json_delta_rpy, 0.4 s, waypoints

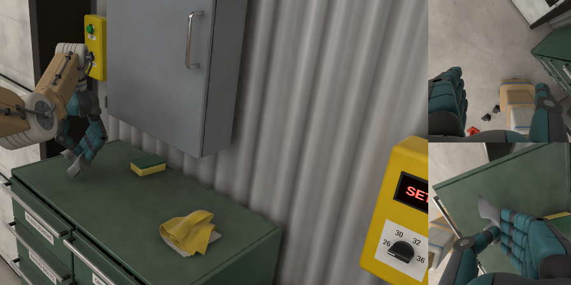R 660 -381 92, 3 -5 -100, 41 -91 6, 0, tips 0 -12 178, 43 13 183, 14 13 183, -14 13 183, -43 13 183. L 656 242 -13, 0 0 -100, 0 -100 0, 156, tips 0 97 180, 43 -93 183, 14 -93 183, -14 -93 183, -43 -93 183. Camera -474 -667 634, 91 -8 -40, -4 -99 9

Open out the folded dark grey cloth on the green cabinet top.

{"right": {"position": {"x": -3.9, "y": 1.3, "z": 38.5}, "rotation": {"roll": -0.6, "pitch": -0.8, "yaw": 2.6}, "thumb": {"thumb_x": 0.0, "thumb_y": 7.9, "thumb_z": -3.0}, "index": {"index_x": 0.0, "index_y": -2.9, "index_z": -1.2}, "middle": {"middle_x": 0.0, "middle_y": -2.9, "middle_z": -1.2}, "ring": {"ring_x": 0.0, "ring_y": -2.9, "ring_z": -1.2}, "little": {"little_x": 0.0, "little_y": -3.6, "little_z": -1.2}}, "left": {"position": {"x": -0.6, "y": 0.4, "z": 0.4}, "rotation": {"roll": -0.1, "pitch": -0.1, "yaw": 0.0}}}
